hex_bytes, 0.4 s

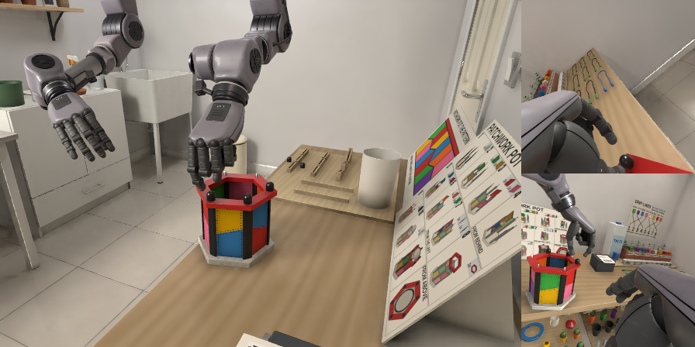R -334 243 702, 46 89 -2, 43 -24 -87, 96, tips 15 -12 123, 26 105 124, 5 106 125, -16 106 122, -40 102 103. L -83 248 552, 5 100 -4, 38 2 93, 14, tips 15 -26 124, 22 -67 125, 5 -44 74, -11 -40 66, -27 -37 59. Base. Camera 426, 1 39 92, 100 -2 0

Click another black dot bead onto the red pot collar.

8008008008008008000008008008008008008008008008008008008008008008007359C37677CE86757ED9D800800800800800800800800800800800800800800800800800800
